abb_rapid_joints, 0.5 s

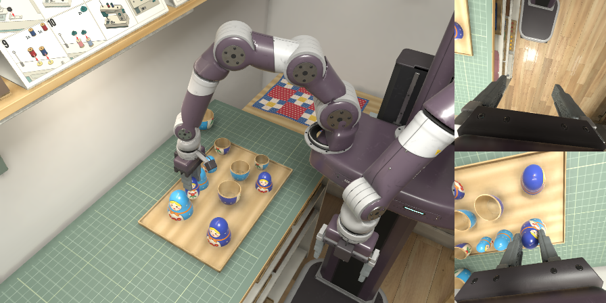R joints 60 39 27 94 1 20 27, 254 -523 174, 1 0 -100, 100 3 1, 34. L joints -37 25 12 112 0 32 37, 349 -29 298, 0 0 -100, 0 100 0, 94. Torso joints 881. Base. Camera 862 0 1071, -60 -39 -69, -55 84 0
T_ROB_R: MoveAbsJ [60.2,39.0,26.7,94.3,1.1,20.1,27.1], vmax, fine, tool0;
T_ROB_R: g_MoveTo 34.5;
T_ROB_L: MoveAbsJ [-36.9,24.6,12.3,111.6,0.1,31.7,36.8], vmax, fine, tool0;
T_ROB_L: g_MoveTo 94.0;
Set_torso [880.9];
Set_base [0.0,0.0,0.0];

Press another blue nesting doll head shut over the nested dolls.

T_ROB_R: MoveAbsJ [72.7,30.0,32.1,106.4,-1.2,11.8,31.2], vmax, fine, tool0;
T_ROB_R: g_MoveTo 0.0;
T_ROB_L: MoveAbsJ [-36.8,24.6,12.3,111.6,0.0,31.6,36.8], vmax, fine, tool0;
Set_base [0.0,-0.1,0.0];
